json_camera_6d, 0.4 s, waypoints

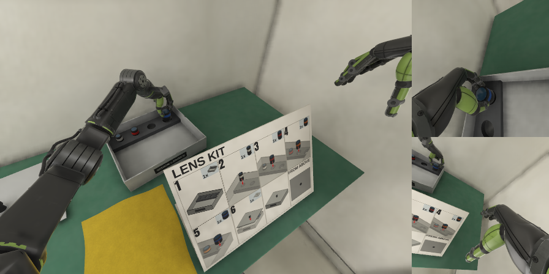R 337 -92 348, -1 67 74, -28 -71 64, 96, tips 15 -12 123, 21 106 124, 4 106 125, -13 107 122, -28 104 102. L -181 -116 734, -1 69 73, -38 67 -64, 34, tips 16 -22 124, 24 -70 125, 6 -72 125, -10 -42 56, -22 -42 51. Base. Camera 530, 0 -68 -73
{"right": {"position": [0.337, -0.092, 0.348], "rotation": [-0.959, 0.202, -0.198, -0.283, -0.711, 0.644], "gripper": 0.096, "thumb": [0.015, -0.012, 0.123], "index": [0.021, 0.106, 0.124], "middle": [0.004, 0.106, 0.125], "ring": [-0.013, 0.107, 0.122], "little": [-0.028, 0.104, 0.102]}, "left": {"position": [-0.181, -0.116, 0.734], "rotation": [0.924, 0.281, -0.259, -0.382, 0.669, -0.637], "gripper": 0.034, "thumb": [0.016, -0.022, 0.124], "index": [0.024, -0.070, 0.125], "middle": [0.006, -0.072, 0.125], "ring": [-0.010, -0.042, 0.056], "little": [-0.022, -0.042, 0.051]}, "base": [0.000, 0.000, 0.000]}

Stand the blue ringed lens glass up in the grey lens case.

{"right": {"position": [0.337, -0.092, 0.348], "rotation": [-0.959, 0.203, -0.197, -0.283, -0.711, 0.644], "gripper": 0.096, "thumb": [0.015, -0.012, 0.123], "index": [0.021, 0.106, 0.124], "middle": [0.004, 0.106, 0.125], "ring": [-0.013, 0.107, 0.122], "little": [-0.028, 0.104, 0.102]}, "left": {"position": [-0.181, -0.109, 0.740], "rotation": [0.924, 0.281, -0.259, -0.382, 0.669, -0.637], "gripper": 0.019, "thumb": [0.016, -0.042, 0.119], "index": [0.023, -0.060, 0.123], "middle": [0.006, -0.060, 0.121], "ring": [-0.010, -0.042, 0.057], "little": [-0.021, -0.042, 0.051]}, "base": [0.000, 0.000, 0.000]}
